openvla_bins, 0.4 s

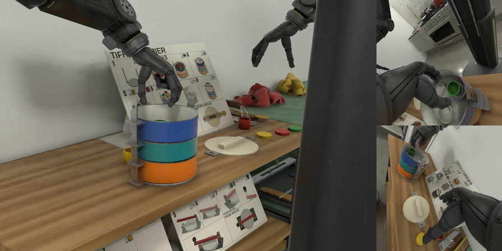R 236 -170 1158, -3 95 30, -100 -4 1, 81, tips 13 -10 103, 18 89 104, 3 89 105, -11 90 102, -24 88 86. L -67 -55 932, -4 95 30, -99 -7 9, 48, tips 13 -9 105, 20 -69 105, 5 -69 105, -8 -34 55, -18 -33 50. Base. Camera 414, 3 -95 -29

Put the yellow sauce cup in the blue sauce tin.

128 128 128 128 128 128 255 128 128 128 128 128 128 128 128 128 128 128 128 128 128 128 112 115 149 128 85 114 151 128 128 128 128 128 128 128 128 128 128 128 128 128 128 128 128 128 128
